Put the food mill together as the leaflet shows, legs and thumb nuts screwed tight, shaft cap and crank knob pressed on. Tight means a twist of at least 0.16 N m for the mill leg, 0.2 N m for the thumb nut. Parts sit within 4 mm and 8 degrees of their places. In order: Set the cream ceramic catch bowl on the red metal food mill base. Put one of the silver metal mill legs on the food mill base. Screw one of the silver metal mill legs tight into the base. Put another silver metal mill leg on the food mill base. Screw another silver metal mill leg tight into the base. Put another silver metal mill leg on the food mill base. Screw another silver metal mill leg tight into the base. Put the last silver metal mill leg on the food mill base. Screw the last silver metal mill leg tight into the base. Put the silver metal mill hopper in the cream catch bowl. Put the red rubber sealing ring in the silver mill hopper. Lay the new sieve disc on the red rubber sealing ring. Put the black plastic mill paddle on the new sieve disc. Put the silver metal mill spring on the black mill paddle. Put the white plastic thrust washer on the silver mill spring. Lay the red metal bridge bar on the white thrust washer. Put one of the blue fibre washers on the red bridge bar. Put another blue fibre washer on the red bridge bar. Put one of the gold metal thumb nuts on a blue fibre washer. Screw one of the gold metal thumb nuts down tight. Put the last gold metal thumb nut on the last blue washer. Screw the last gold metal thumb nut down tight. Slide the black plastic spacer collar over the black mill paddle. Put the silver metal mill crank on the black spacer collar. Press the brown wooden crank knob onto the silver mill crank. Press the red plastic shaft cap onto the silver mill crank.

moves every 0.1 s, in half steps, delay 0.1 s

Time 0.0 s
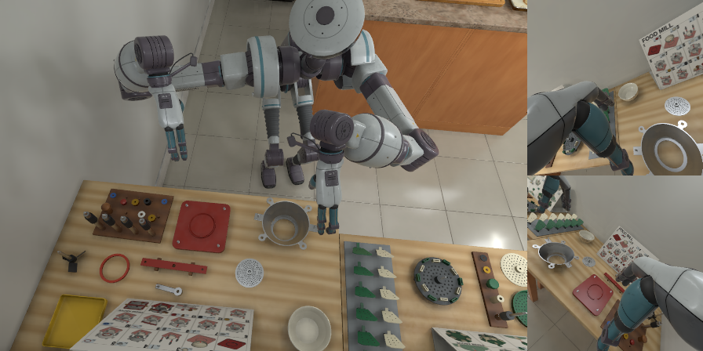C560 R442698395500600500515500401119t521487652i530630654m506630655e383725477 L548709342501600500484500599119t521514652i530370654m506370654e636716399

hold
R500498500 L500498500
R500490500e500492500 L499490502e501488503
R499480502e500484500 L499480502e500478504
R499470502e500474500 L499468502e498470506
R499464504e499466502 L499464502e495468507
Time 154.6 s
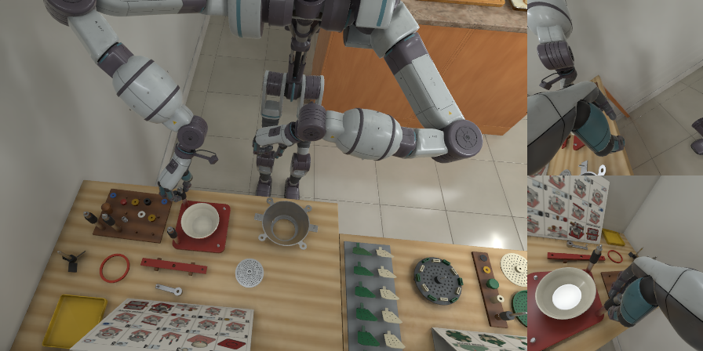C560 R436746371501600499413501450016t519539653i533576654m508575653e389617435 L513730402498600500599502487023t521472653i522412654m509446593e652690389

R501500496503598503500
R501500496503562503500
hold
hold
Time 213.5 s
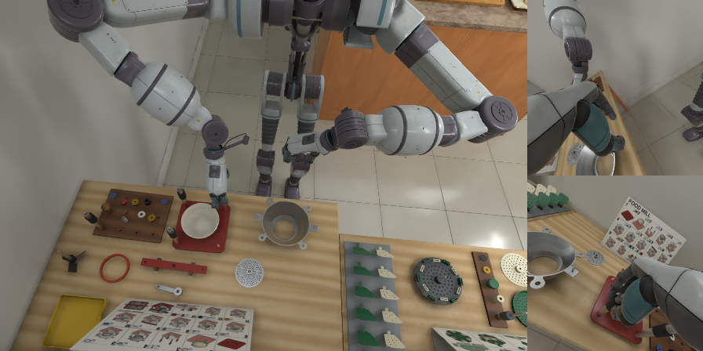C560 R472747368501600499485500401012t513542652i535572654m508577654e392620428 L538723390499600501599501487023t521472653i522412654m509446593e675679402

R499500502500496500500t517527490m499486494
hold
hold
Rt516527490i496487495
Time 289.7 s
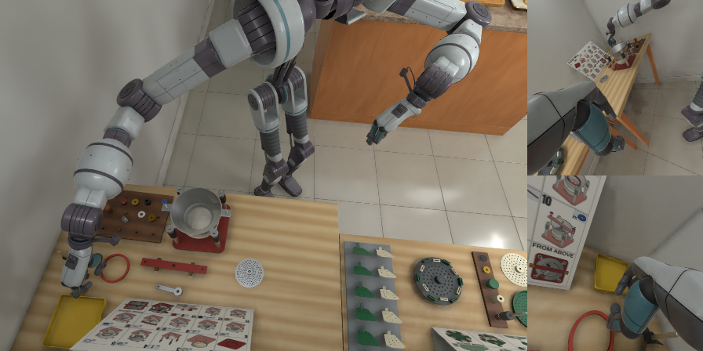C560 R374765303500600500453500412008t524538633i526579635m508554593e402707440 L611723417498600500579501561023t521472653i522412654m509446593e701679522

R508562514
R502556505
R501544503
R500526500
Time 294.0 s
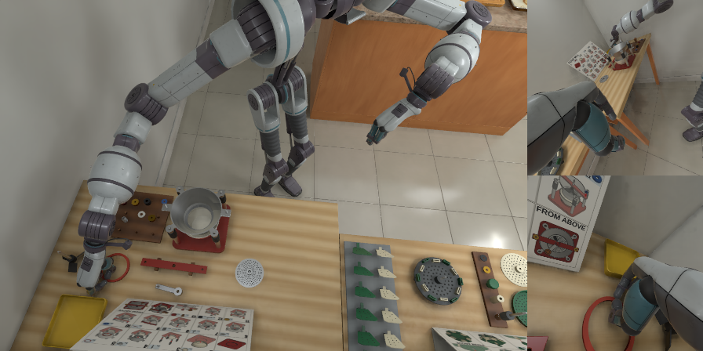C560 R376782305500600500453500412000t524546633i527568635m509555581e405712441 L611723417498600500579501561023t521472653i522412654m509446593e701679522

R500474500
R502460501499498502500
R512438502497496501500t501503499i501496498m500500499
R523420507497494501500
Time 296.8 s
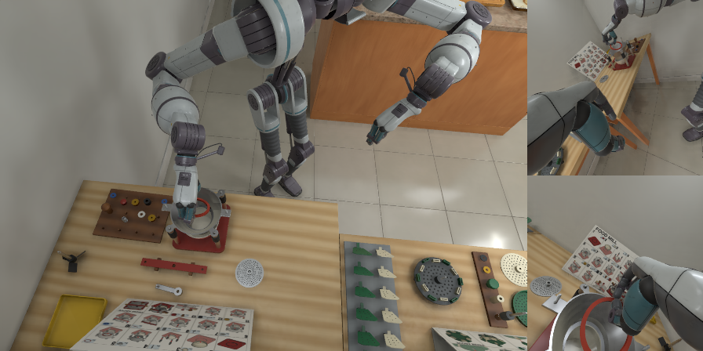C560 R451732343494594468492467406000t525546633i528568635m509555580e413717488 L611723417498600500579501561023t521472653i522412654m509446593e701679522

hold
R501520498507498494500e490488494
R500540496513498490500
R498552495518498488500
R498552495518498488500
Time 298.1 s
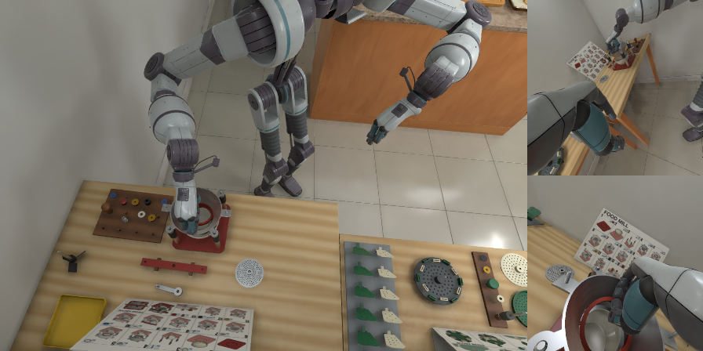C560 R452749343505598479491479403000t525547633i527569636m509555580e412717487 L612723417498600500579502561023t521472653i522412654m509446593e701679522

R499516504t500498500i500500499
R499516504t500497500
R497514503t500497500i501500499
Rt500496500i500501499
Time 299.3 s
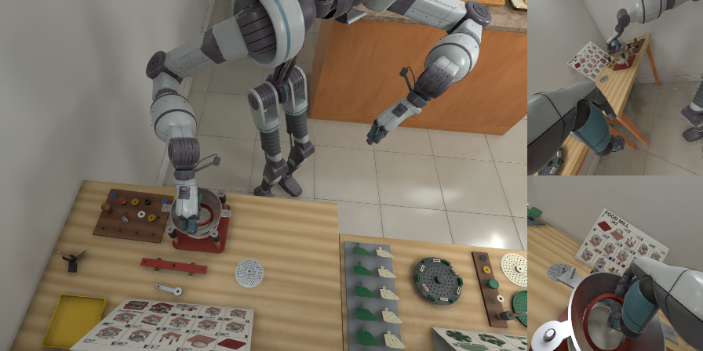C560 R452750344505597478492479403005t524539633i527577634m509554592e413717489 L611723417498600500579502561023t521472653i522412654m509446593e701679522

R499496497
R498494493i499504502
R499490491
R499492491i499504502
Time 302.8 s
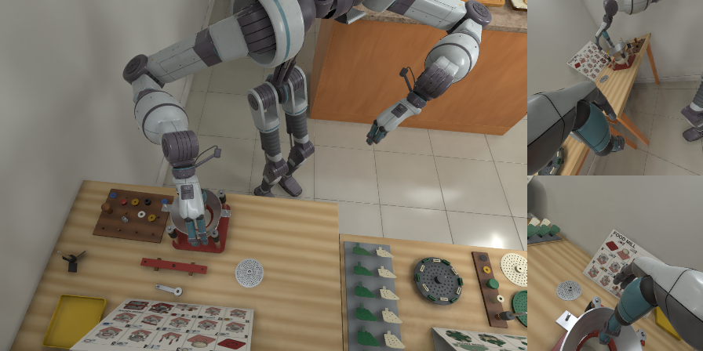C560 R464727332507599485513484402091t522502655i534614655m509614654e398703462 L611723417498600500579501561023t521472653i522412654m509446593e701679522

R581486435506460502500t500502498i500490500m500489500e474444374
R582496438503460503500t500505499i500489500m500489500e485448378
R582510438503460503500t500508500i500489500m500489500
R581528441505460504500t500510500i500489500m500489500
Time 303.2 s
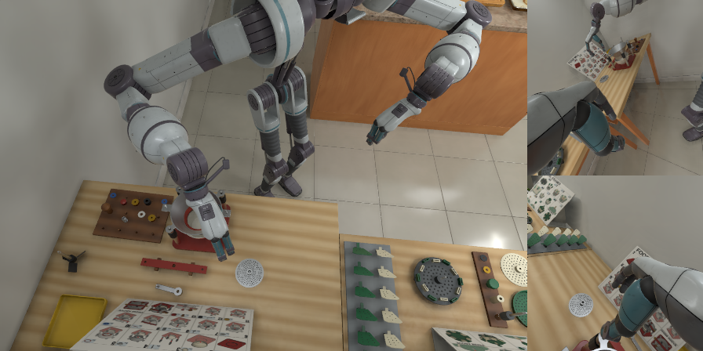C560 R481726320507599491540488409073t521507653i534601655m509600655e395692436 L611724417498600500579501561023t521472653i522412654m509446593e701679522

R575546445503460503500t500511500i500489500m500489500
R564566456503460503500t500511500i500489500m500489500
R548582469503462503500t500511500i500493500m500494500
R533592483503462503500t500511500i500495500m500495500
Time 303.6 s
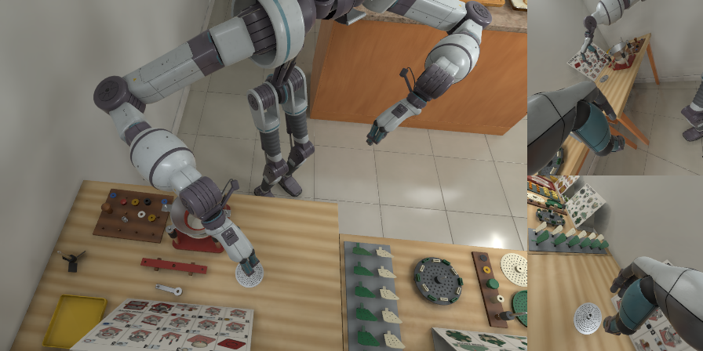C560 R494738311505600496564493424046t521520653i534587655m509587655e397684416 L611723417498600500579501561023t521472653i522412654m509446593e701679522

R518592492501466503500t500510500i500496500m500496500e510472452
R506582500499470502500t500499500i500498500m500499500
R500562504499478502500t500502499i500496499m500496499
R498542506500484500500t500501500i500499500m500499500
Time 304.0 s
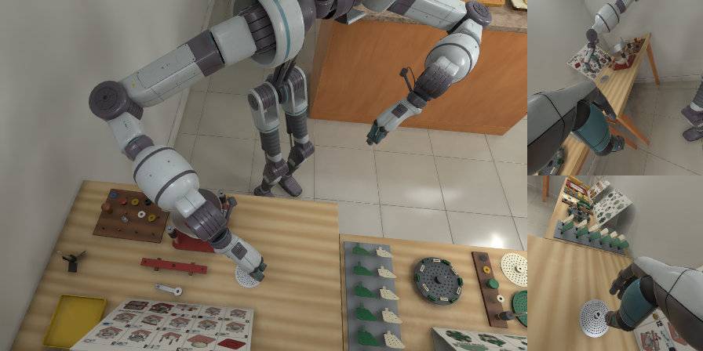C560 R497754310503600497579496439038t521526653i534584655m509585654e399680409 L611723417498600500579501561023t521472653i522412654m509446593e701679522

R499522502500492500500t500505500
Rt500504500
Rt500501500i500499500m500499500
R500500500500500500500t500504499i500497499m500497499
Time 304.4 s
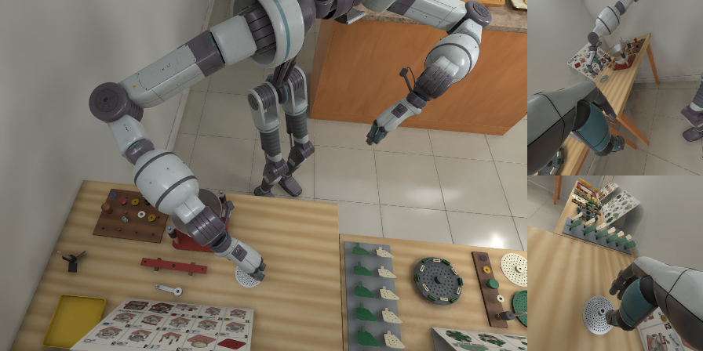C560 R497757311503600498581496442031t522531653i534582655m509582654e399679408 L611723417498600500579501561023t521472653i522412654m509446593e701679522

Rt500502500i500500499m501500500
R500504500t500503500i500499500m500499500
R499520502t500504500i500499500m500499500
R499538504t499500500i500501500m500501500
R499552504i500502500
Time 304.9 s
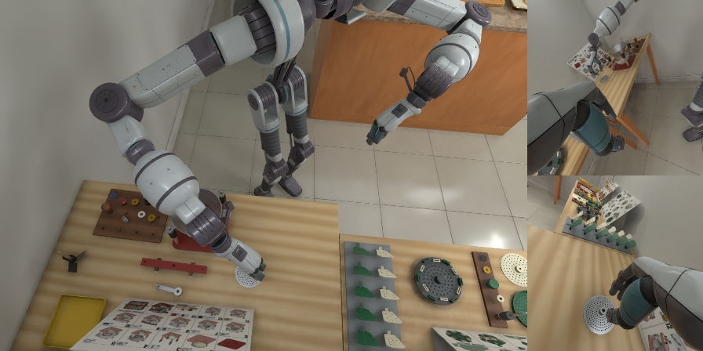C560 R496761311503600498581496442026t522535653i534581654m509581654e400680407 L611723417498600500579501561023t521472653i522412654m509446593e701679522

R499552502
R500550500t500499500
R500544500
R500534500e504498491
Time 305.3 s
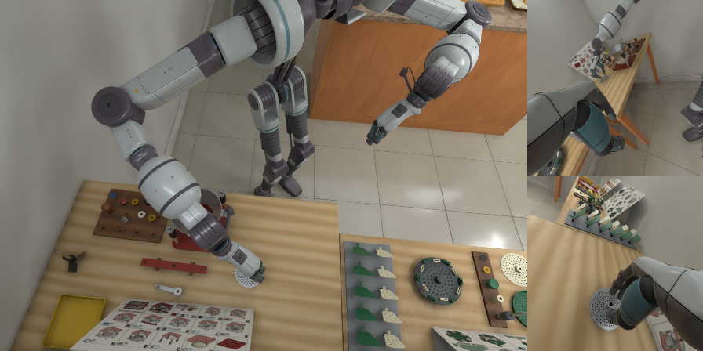C560 R497771311503600498581496442030t521533653i534583654m509583654e401681405 L611723417498600500579501561023t521472653i522412654m509446593e701679522

R499522502e502498494
R500510500
hold
hold
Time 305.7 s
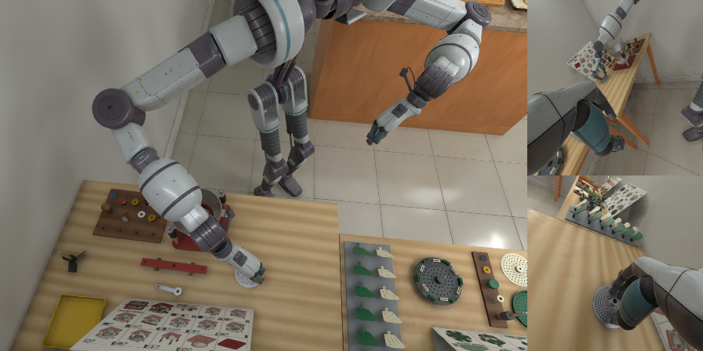C560 R497774311503600498581496442030t521533653i534583654m509583654e401681405 L611723417498600500579501561023t521472653i522412654m509446593e701679522

hold
R500502500
R500504500
R502508501
R502508501
R500508500
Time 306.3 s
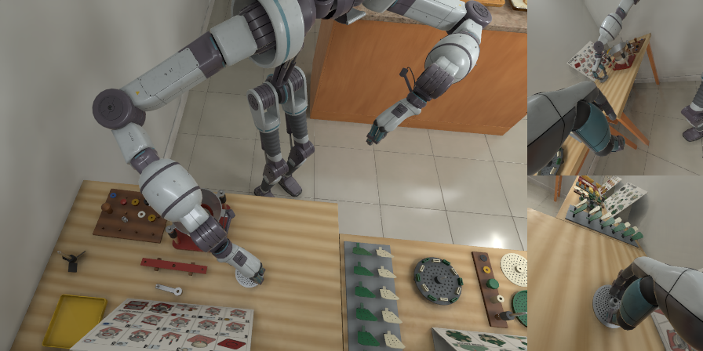C560 R497774311503600498581496442030t521532653i534583654m509583654e402681404 L611723417498600500579501561023t521472653i522412654m509446593e701679522

hold
R499506502
Rt501500501
hold
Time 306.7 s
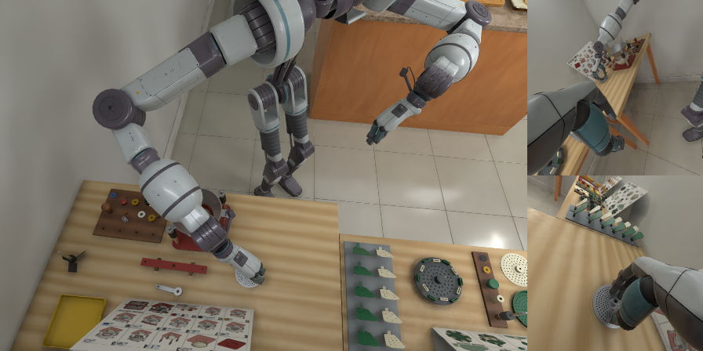C560 R497774311503600498582496442029t521533653i534583654m509583654e402681404 L611723417498600500579501561023t521472653i522412654m509446593e701679522

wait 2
Rt500501500i500499500m500499500
Rt500505500i500496500m500495500
R498504499
R498502499t500505500i500496500m500495500
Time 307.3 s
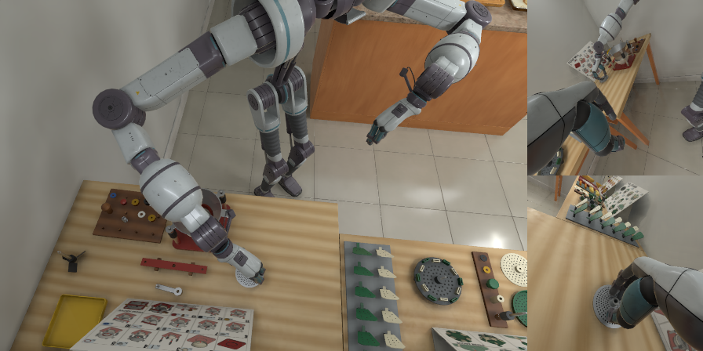C560 R497774311503600498582496442025t521535653i534581654m509580654e402681404 L611723417498600500579501561023t521472653i522412654m509446593e701679522

R500502500t500505500i500496500m500495500
Rt500504500i500496500m499500500
Rt500505500i500496500
Rt500505500i500496500m500501500
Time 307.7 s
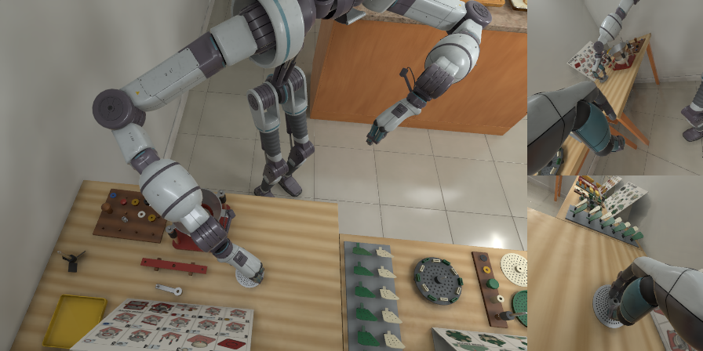C560 R497774311503600498581496442016t521541653i534576654m509578655e402681404 L611723417498600500579501561023t521472653i522412654m509446593e701679522

Rt500505500i500496500
R500500500t500505500i500498500
Rt500505500i500501500
Rt500505500
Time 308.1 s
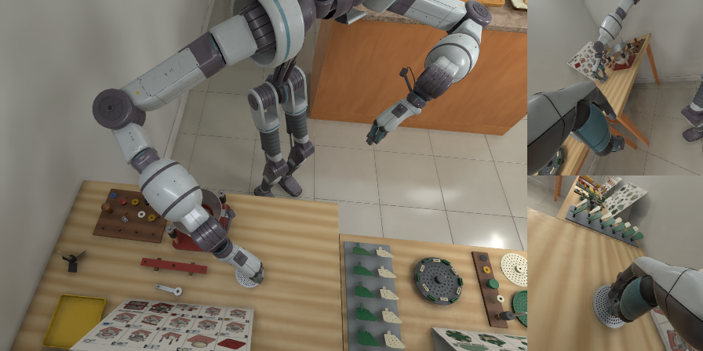C560 R497774311503600498581496442009t521546654i534574655m509578655e401681404 L611723417498600500579501561023t521472653i522412654m509446593e701679522

R500502500t500504498i499497499m500497499
Rt501508497i499493498m499495498
Rt501508496m499494497
Rm500495498
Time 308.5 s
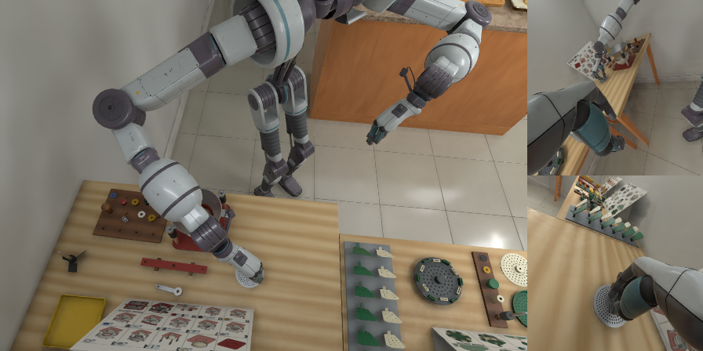C560 R497774311503600498581496442007t521548653i534573654m509578654e402681404 L611723417498600500579501561023t521472653i522412654m509446593e701679522

hold
hold
R500488500
R500472500
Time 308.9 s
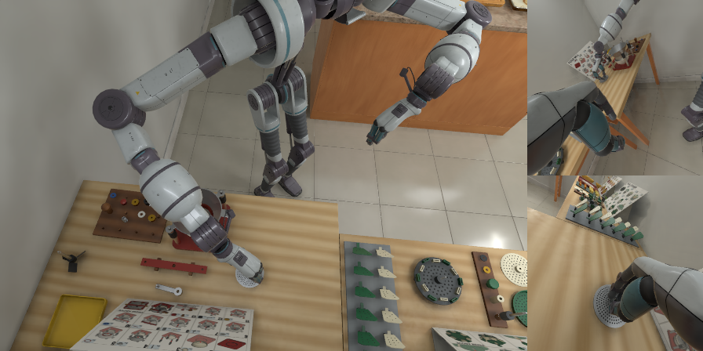C560 R497774311503600498581496442006t521548652i534572654m509577654e401681405 L611723417498600500579501561023t521472653i522412654m509446593e701679522

R500448500
R500428500
R494406504t501510498i499495499m499495499e486492525
R486392509t501511496i499494498m499495498e482494536
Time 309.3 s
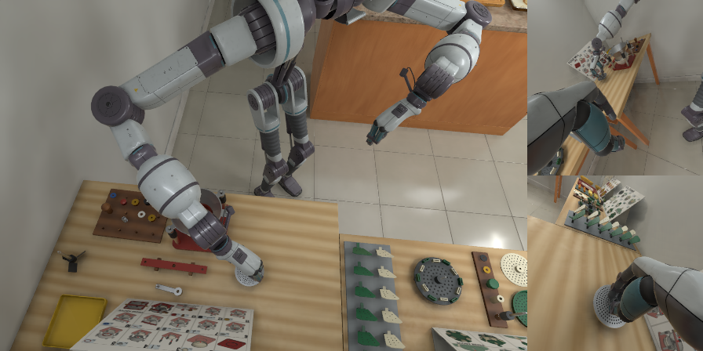C560 R497763311504600497581496442006t521548652i534572654m509577654e399680408 L611723417498600500579501561023t521472653i522412654m509446593e701679522

R478386519t501513496m500494498e481498544
R469390529e479504554
R460394538t501512496m500494498e481510561
R450402545e480512567
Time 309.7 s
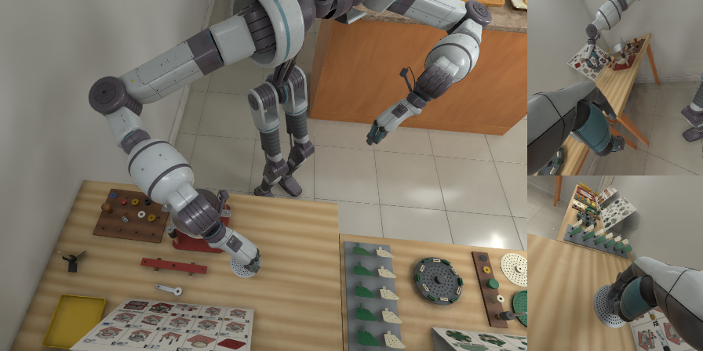C560 R491741315504600497581495442005t522548653i534572654m509577654e395681419 L611723417498600500579501561023t521472653i522412654m509446593e701679522

R443410553e482512574 Le502498501
R437424563e483512583
R429440571e485516593
R423458577e487516604
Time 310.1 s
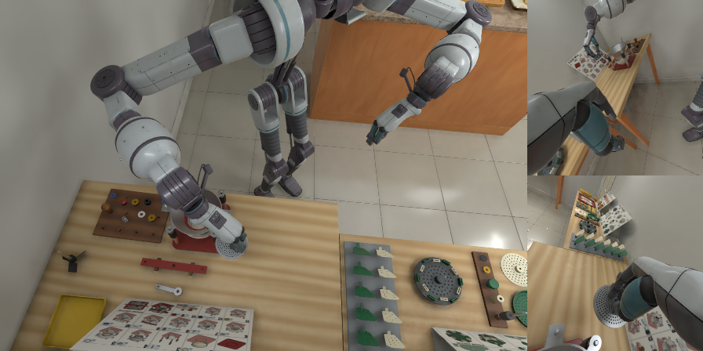C560 R480724327504600497581495442005t522548653i534572654m509577654e392685436 L611723417498600500579501561023t521472653i522412654m509446593e701679522

R419486580e493520613
R419514580e498518615
R426542574e510532613
R433562566e529564601
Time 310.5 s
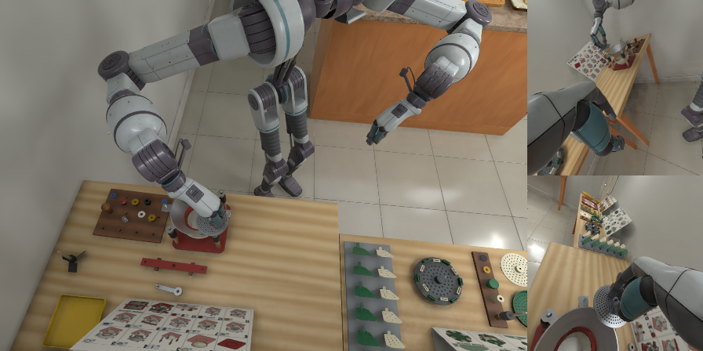C560 R464722343504600497581495442005t522548653i534572654m509577654e392689459 L611723417498600500579501561023t521472653i522412654m509446593e701678522

R451570550e533566580
R465562534500500500500e525540557
R477548521e512514537
R487530512
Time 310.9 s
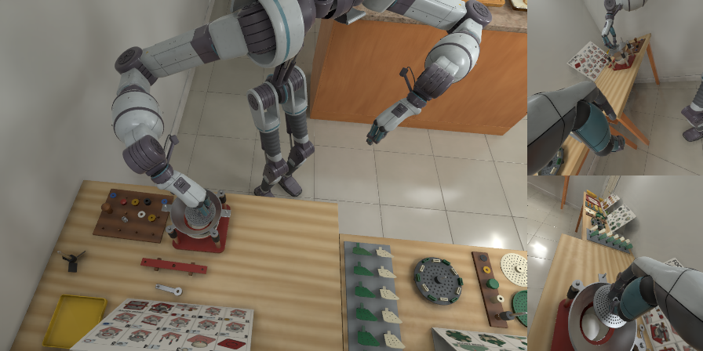C560 R455735352504600497581495442005t522548653i534572654m509576654e397699472 L611724417498600500579501561023t521472653i522412654m509446593e701679522

R493512506
hold
R500500500
hold
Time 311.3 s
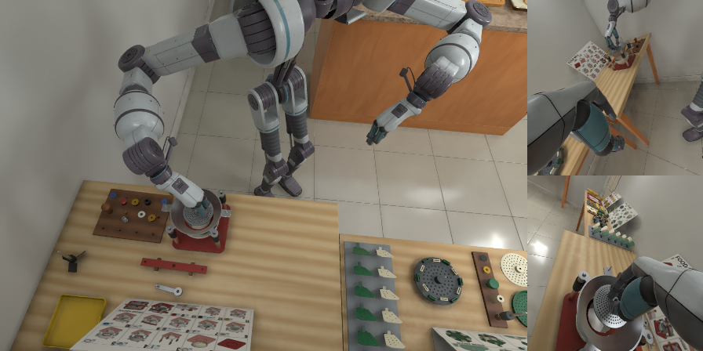C560 R453738353504600497581495442005t522548653i534572654m509576654e398699473 L611723417498600500579501561023t521472653i522412654m509446593e701679522

hold
R498518499501500498500
R494536500501500496500
R492546499
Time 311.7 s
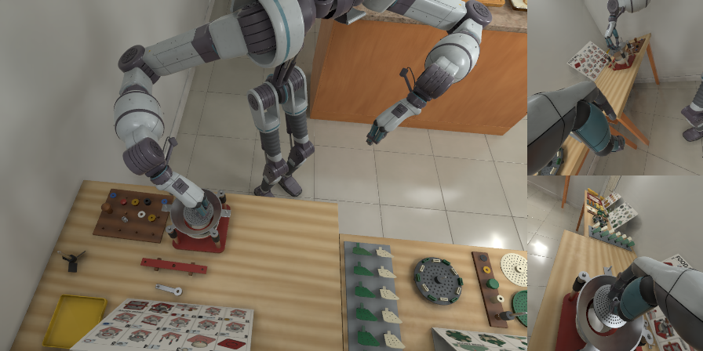C560 R453740353504600498581495442005t522548653i534572654m509576654e398700474 L611723417498600500579501561023t521472653i522412654m509446593e701679522

R493542497501500498500
R496534499501500498500
R498524499
hold
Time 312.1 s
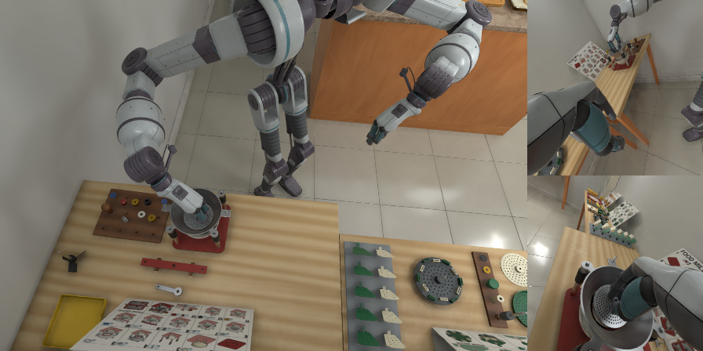C560 R452748353506600498581494442005t522548653i534572654m509576654e400703474 L611723417498600500579501561023t521472653i522412654m509446593e701679522

R500504500
R500500500
hold
hold
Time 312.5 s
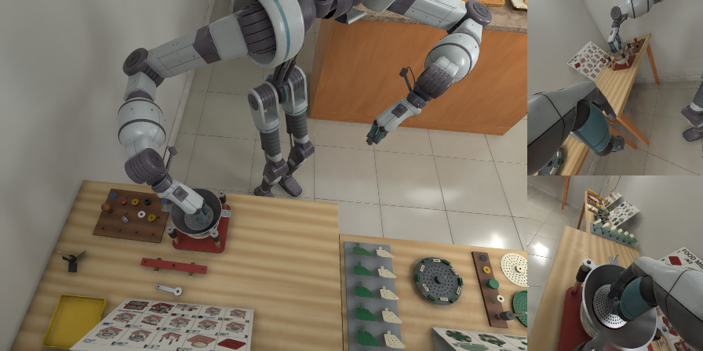C560 R452749353506600498581494442005t522548653i534572654m509576654e400703474 L611723417498600500579501561023t521472653i522412654m509446593e701679522

R500502500
R498506499
R499510497
R499512497
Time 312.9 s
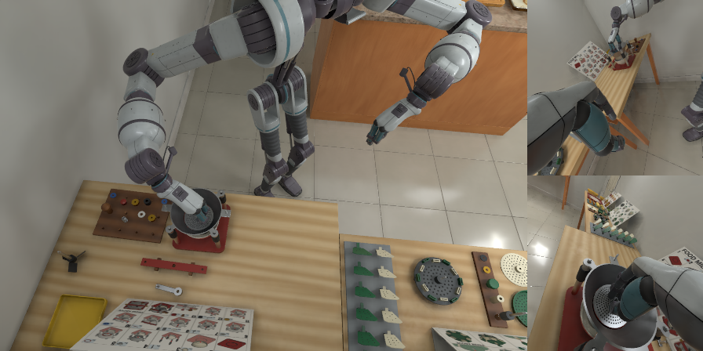C560 R452750353506600498581494442005t522548653i534571654m509576654e400704475 L611723417498600500579501561023t521472653i522412654m509446593e701679522

R500500500
hold
R501498498
hold
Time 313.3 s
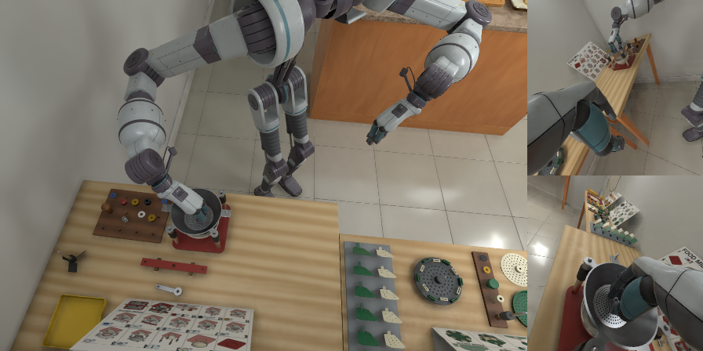C560 R452750353506600498581494442005t522548653i534571654m509576654e400704475 L611723417498600500579501561023t521472653i522412654m509446593e701679522

hold
hold
R501498498
R501492498
R501484498
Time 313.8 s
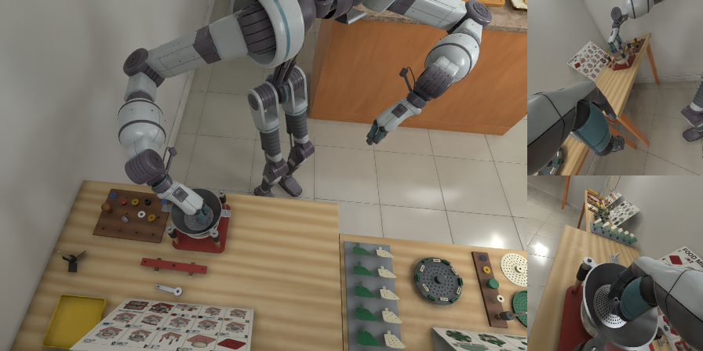C560 R452750353506600498581494442005t522548653i534571654m509576654e400703474 L611723417498600500579501561023t521472653i522412654m509446593e701679522

R500476500
R500472500
R500466500
R502460501
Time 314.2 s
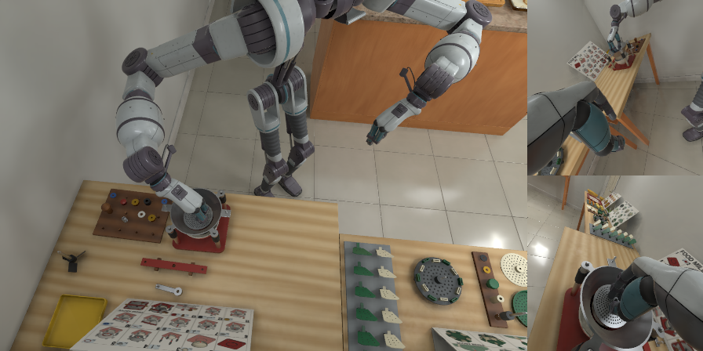C560 R452745353506600498581494442005t522548653i534571654m509576654e399702474 L611723417498600500579501561023t521472653i522412654m509446593e701679522

R502466501t500512496i498494498
R500478500
R498488499
hold
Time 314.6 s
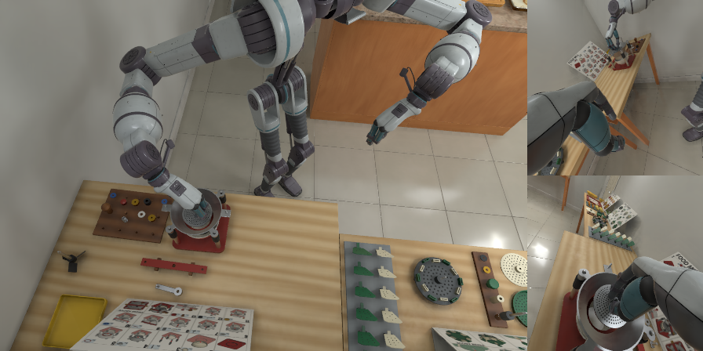C560 R452739353506600498581494442005t521548653i534572654m509576654e398700473 L611723417498600500579501561023t521472653i522412654m509446593e701679522

R500500500
hold
hold
R502516501
R502532501
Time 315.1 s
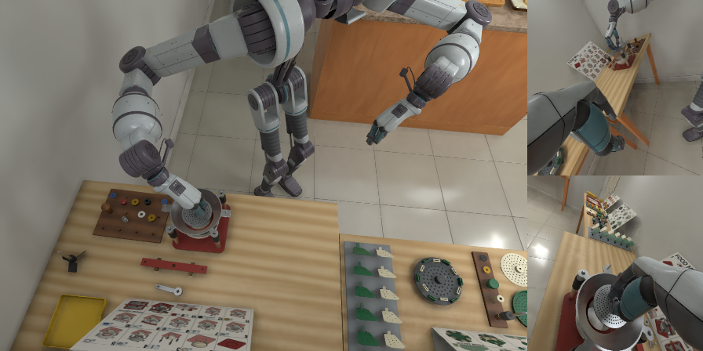C560 R452740353506600498581494442005t521548653i533572654m509576654e398701473 L611723417498600500579501561023t521472653i522412654m509446593e701679522

R499542502
R497538501
R499532502
R502520501
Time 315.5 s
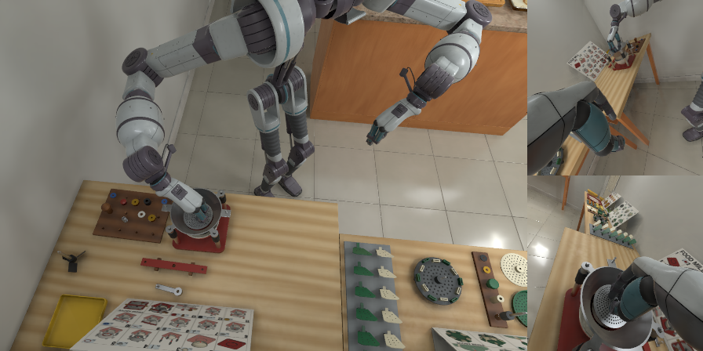C560 R452748353506600499581494442005t521548653i533572654m509576654e400703474 L611723417498600500579501561023t521472653i522412654m509446593e701679522

R502510501
hold
hold
hold
R499502497502500501500
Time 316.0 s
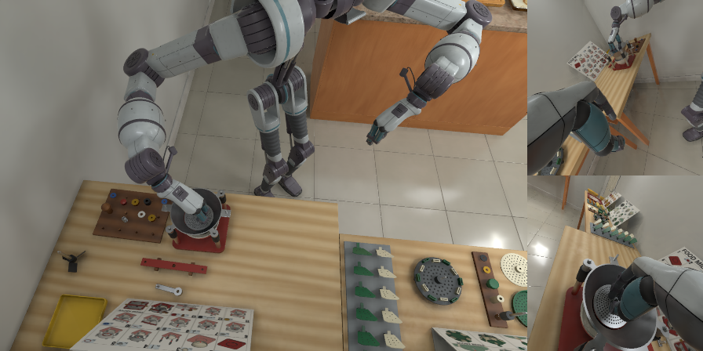C560 R452749353506600498581494442005t521548653i533572654m509576654e400704475 L611723417498600500579501561023t521472653i522412654m509446593e701679522

R498506499
R498510499
R498512499
R501512498
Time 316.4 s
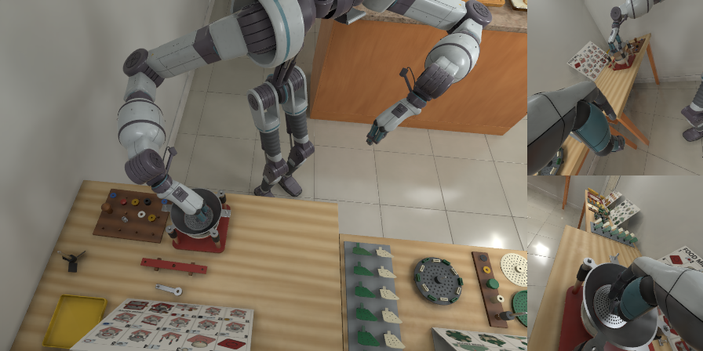C560 R452750353506600499581495442005t521548653i533571654m509576654e400704474 L611723417498600500579501561023t521472653i522412654m509446593e701679522

R500512500
R500512500
R500512500
R500500500
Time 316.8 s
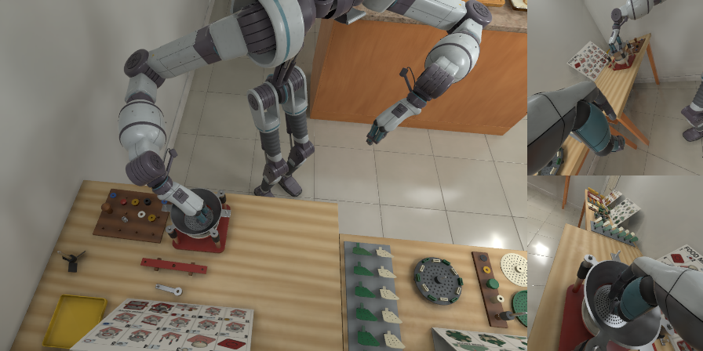C560 R452752353506600499581495442005t521548653i533572654m509576654e400704474 L611723417498600500579501561023t521472653i522412654m509446593e701678522

hold
hold
hold
hold
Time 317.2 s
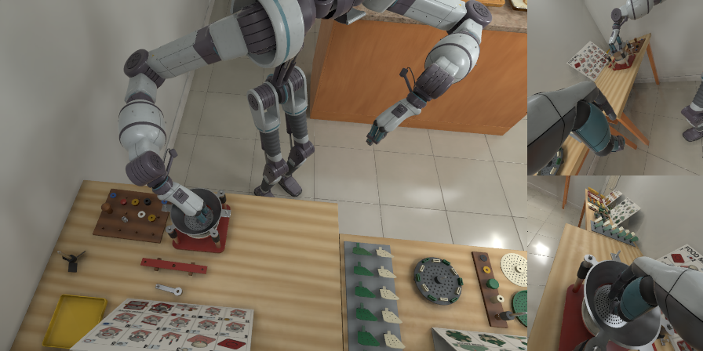C560 R452752353506600499581495442005t521548653i533572654m509576654e400704474 L611723417498600500579501561023t521472653i522412654m509446593e701679522

hold
R501490498
R500480500
R500474500
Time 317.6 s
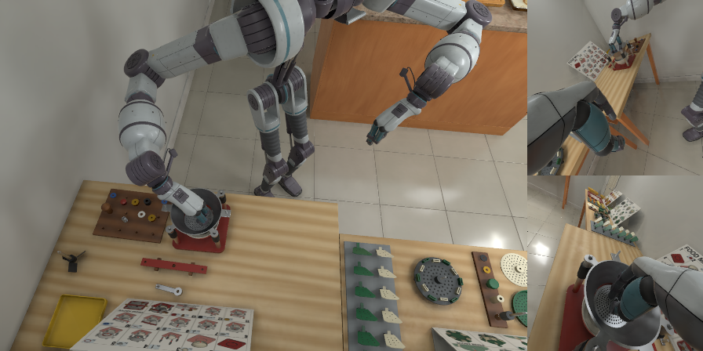C560 R452751353506600499581495442005t521548653i533572654m509576654e400704474 L611723417498600500579501561023t521472653i522412654m509446593e701679522

R500472500
R501464498
R503456499
R502458501
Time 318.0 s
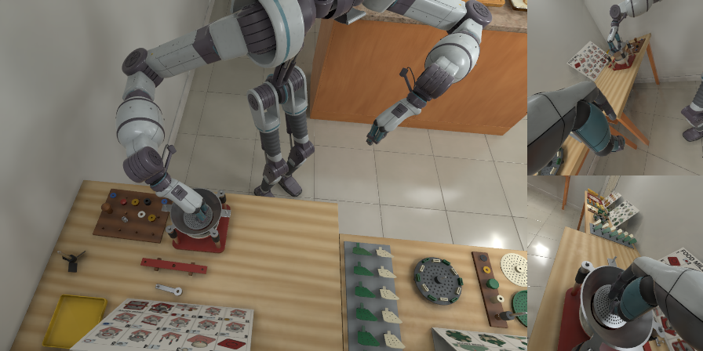C560 R452744353506600499581495442005t521548653i533572654m509576654e399702473 L611723417498600500579501561023t521472653i522412654m509446593e701679522

R502468501
R500484500
R500494500501500498500
hold
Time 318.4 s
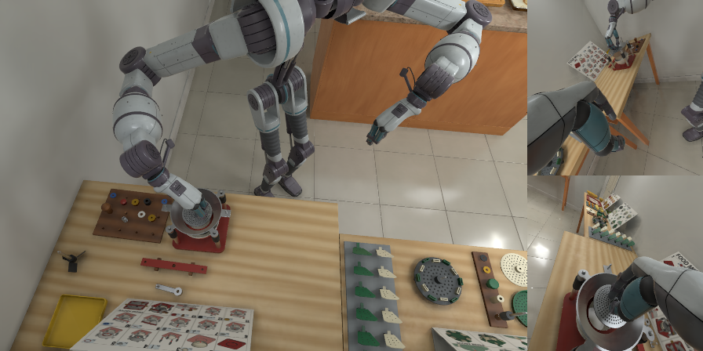C560 R452739353506600499581495442005t521548653i533572654m509576654e398701473 L611723417498600500579501561023t521472653i522412654m509446593e701679522

hold
hold
hold
R500516500t501511497m500493497
R498532499
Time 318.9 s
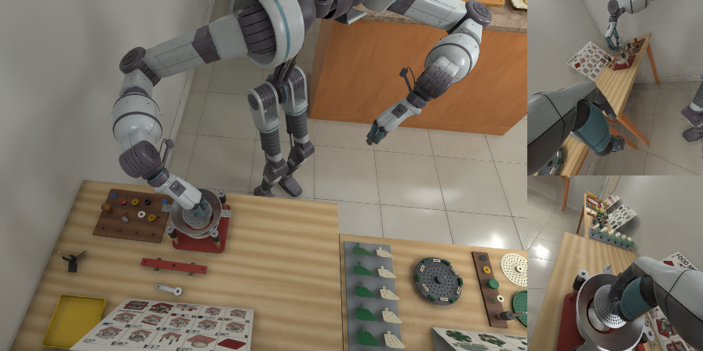C560 R452740353507600499581494442005t521548653i533572654m509576654e398701473 L611723417498600500579501561023t521472653i522412654m509446593e701679522

R497542501
R499538502
R499530502
R500520500
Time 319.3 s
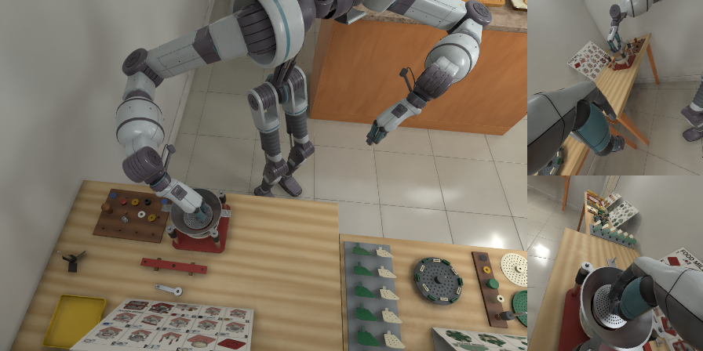C560 R452748353507600500581494442005t521548653i533571654m509576654e400703474 L611723417498600500579501561023t521472653i522412654m509446593e701679522

R500510500
hold
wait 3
R500502500499500502500
R501506498
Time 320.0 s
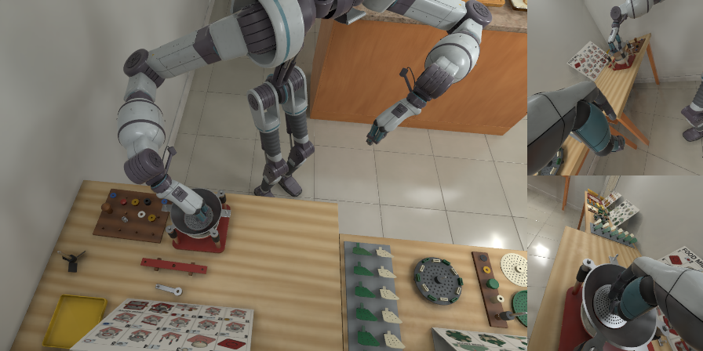C560 R452749353507600499581494442005t521548653i533571654m509576654e400704474 L611723417498600500579501561023t521472653i522412654m509446593e701679522

R501510498
R501512498498500499500
R500512500
R500512500
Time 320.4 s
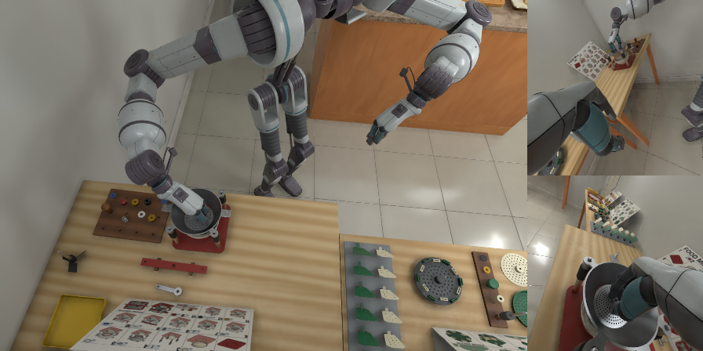C560 R452751353506600499581494442005t521547653i533571654m509575654e401705475 L611723417498600500579501561023t521472653i522412654m509446593e701679522

R500496500
hold
hold
hold
